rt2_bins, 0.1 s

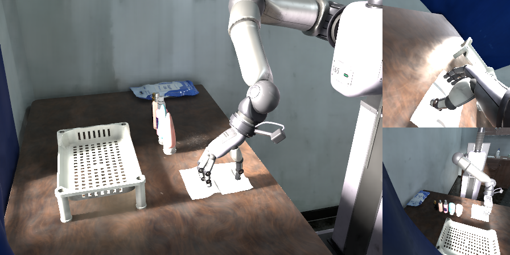R 486 146 814, -4 5 -100, 100 1 -4, 55, tips 13 5 104, 18 73 105, 3 73 105, -11 74 102. Camera 738 835 1325, -22 -86 -46, -97 25 0

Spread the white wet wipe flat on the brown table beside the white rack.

0 125 128 127 130 130 128 81 128 128 128 128 128 128 128 128 128 128 128 128
